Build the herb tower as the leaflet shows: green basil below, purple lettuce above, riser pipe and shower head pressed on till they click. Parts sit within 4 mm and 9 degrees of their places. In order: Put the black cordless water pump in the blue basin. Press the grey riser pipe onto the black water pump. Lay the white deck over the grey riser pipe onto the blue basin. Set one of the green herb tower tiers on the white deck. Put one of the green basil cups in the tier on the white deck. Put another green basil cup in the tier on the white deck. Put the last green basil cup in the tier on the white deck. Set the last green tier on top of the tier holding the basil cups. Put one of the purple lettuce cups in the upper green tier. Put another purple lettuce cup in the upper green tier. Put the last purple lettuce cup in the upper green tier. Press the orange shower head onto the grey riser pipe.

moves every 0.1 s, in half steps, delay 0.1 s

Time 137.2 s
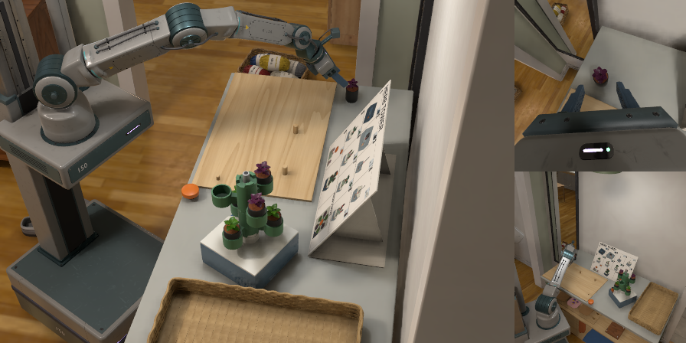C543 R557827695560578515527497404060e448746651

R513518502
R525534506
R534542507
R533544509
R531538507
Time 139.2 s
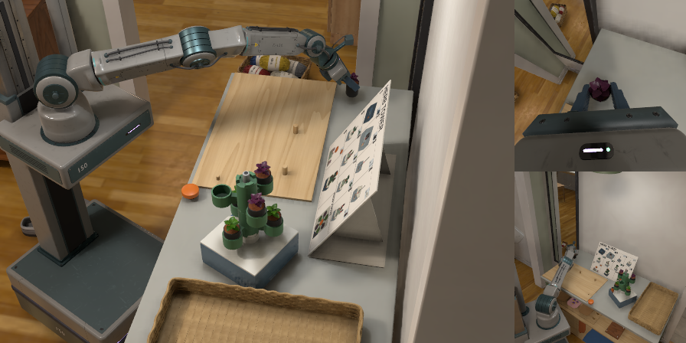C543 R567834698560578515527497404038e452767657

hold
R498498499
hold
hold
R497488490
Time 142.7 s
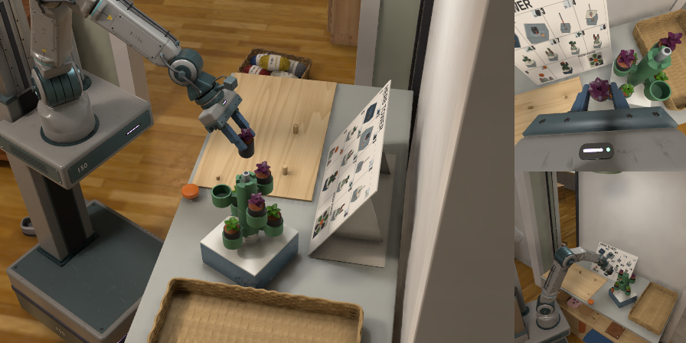C543 R485780569555578472456499410038e381691613

R451480402499526502500e484500489
R456492406500524500500e491504484
R463502413498522499500e498506482
R473508434498516499500
R483510459500510500500
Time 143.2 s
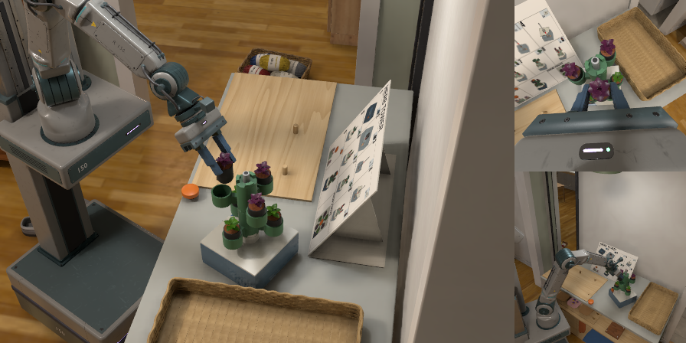C543 R473778545547578460437499422038e377691610

R492506480
hold
hold
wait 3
R499508502
R497516500
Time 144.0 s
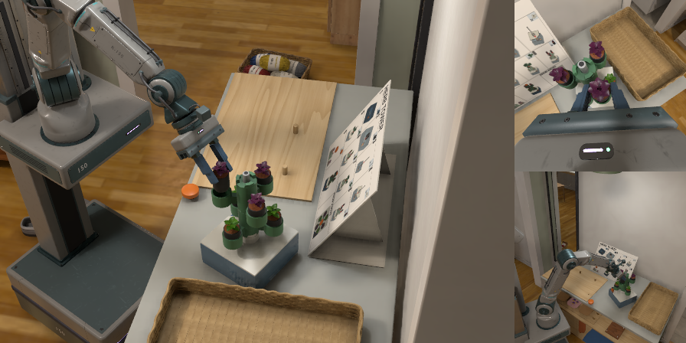C543 R471779541546578459435499424038e378692608

R497520500
R500520500
R502524501
R500526500
R499526502
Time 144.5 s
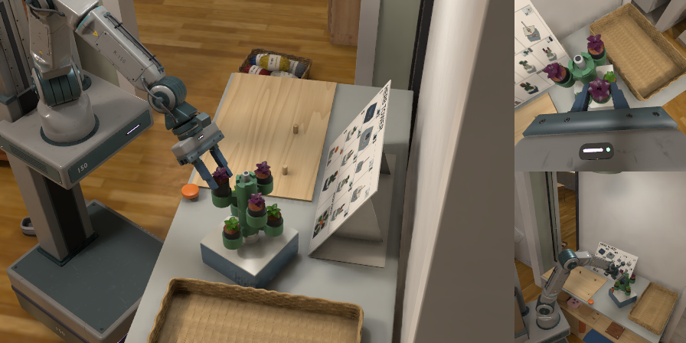C543 R471784541546578459435499424038e380693607

R499524502
R500516500
hold
hold
hold
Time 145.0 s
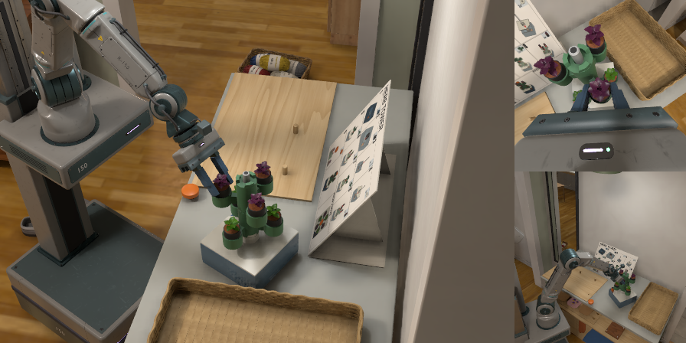C543 R471789541546578458435499424038e383693606

hold
R500500500500500500514
R500500500500500500512
hold
hold
R495494504
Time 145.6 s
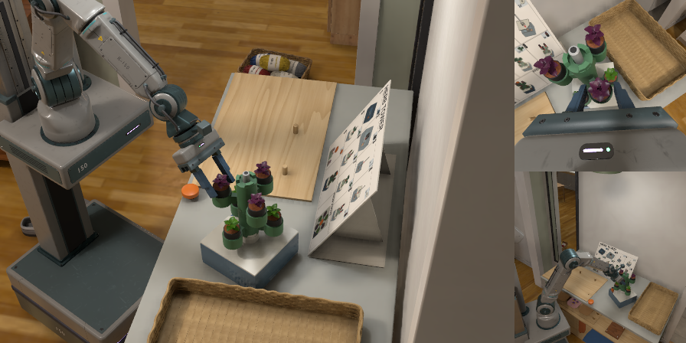C543 R471789541546578458435499424050e383693606

R489484509
R480470518
R473458525500502500500
R467466533500504503500
R466488542502506504500
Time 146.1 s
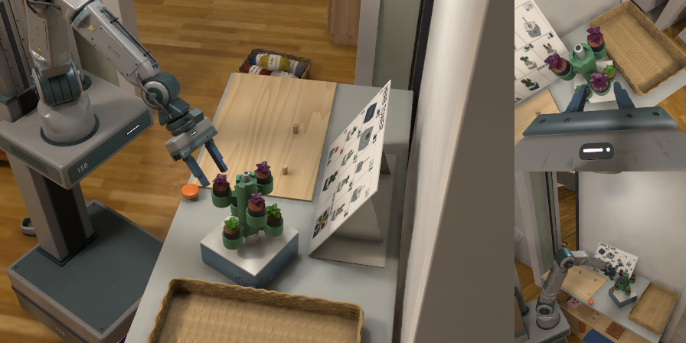C543 R466782546546578458434499425050e377690611

R467514555504510505520
R463538567507516507500
R460554577509520509500
R463564581510522510500
R465568581513522509500
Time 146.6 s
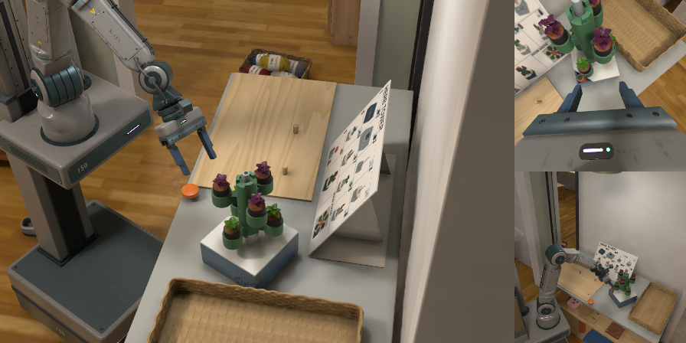C543 R456790563536583457425498434070e375687624

R469572579513524509500
R472576578515524510500
R475576578516524509500
R476578576514524508500e545514485
R477580574513524506500
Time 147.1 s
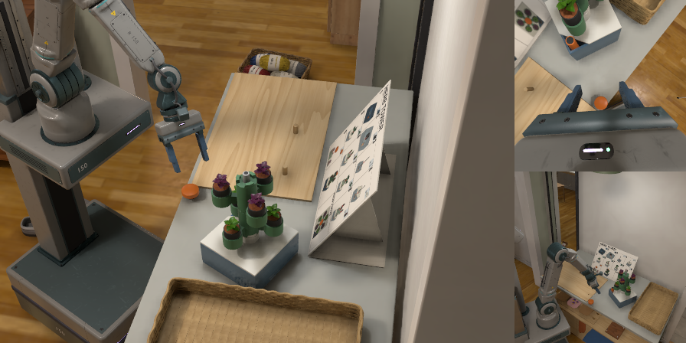C543 R449809584520590461412498452070e382688626

R480582567513522506500
R483582556512518504500
R484570540510514502500
R487552522508510503500
R491530509503506502500
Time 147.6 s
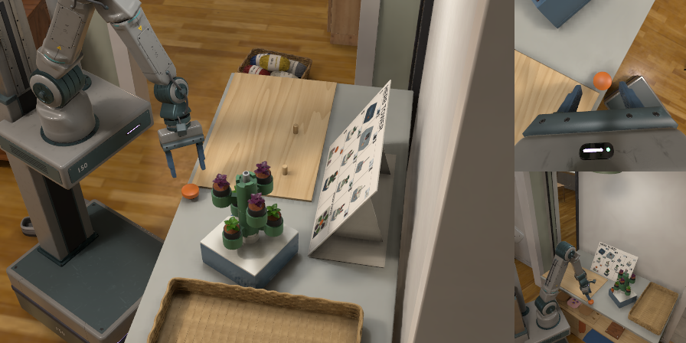C543 R444829598510594467406499467070e398694623

R496512502
hold
hold
hold
R501514496
R501530491503500500500
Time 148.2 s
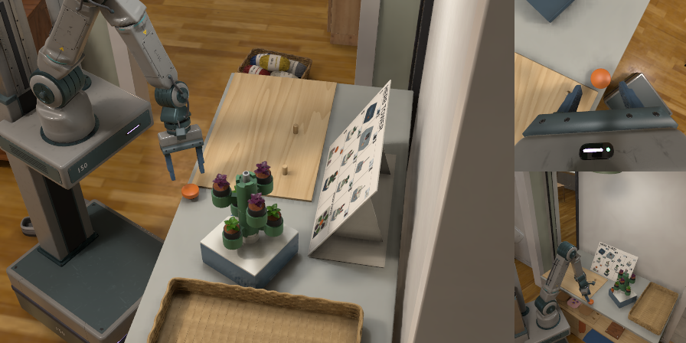C543 R443832599509594467405498469070e402696622

R502546487
R503554482e549536478
R503548485e544536479
R504534488
R502516494
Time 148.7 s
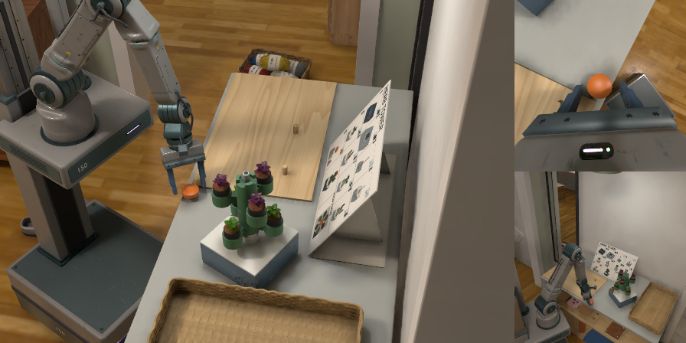C543 R444843595509594468405499469070e412703618

hold
hold
R499500502500500500469
hold
R500500500
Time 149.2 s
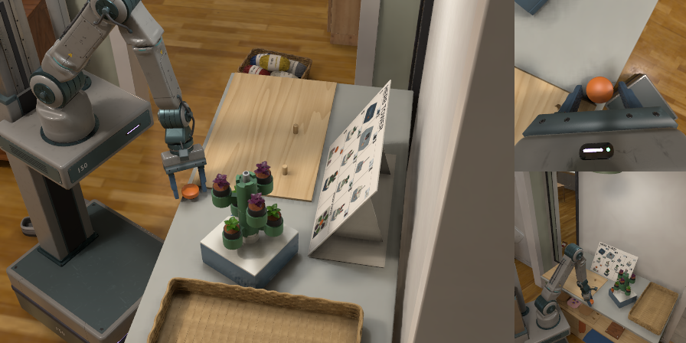C543 R444846594509594468405499469052e414705617

hold
R500496500
R500482500
R500468500500500500490
R498460499
